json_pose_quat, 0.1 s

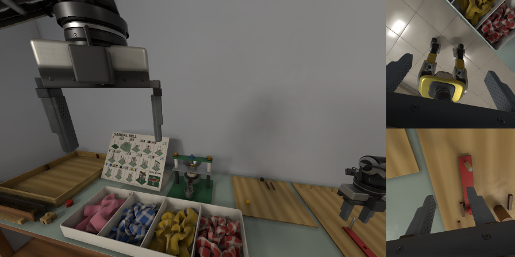R 286 -673 949, 0 0 -100, -44 -90 0, 48. L 340 29 1315, 0 0 -100, 0 -100 0, 110. Base. Camera 128 -28 1388, 91 -28 -30, -29 -96 0
{"right": {"position": [0.286, -0.673, 0.949], "rotation": [0.000, 0.974, -0.228, 0.000], "gripper": 0.048}, "left": {"position": [0.340, 0.029, 1.315], "rotation": [0.001, -1.000, 0.000, -0.001], "gripper": 0.110}, "base": [0.000, 0.000, 0.000]}

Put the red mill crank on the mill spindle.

{"right": {"position": [0.288, -0.672, 0.950], "rotation": [0.001, 0.974, -0.228, -0.001]}, "left": {"position": [0.341, 0.030, 1.315], "rotation": [0.000, -1.000, 0.000, 0.000]}, "base": [-0.015, 0.000, -0.051]}
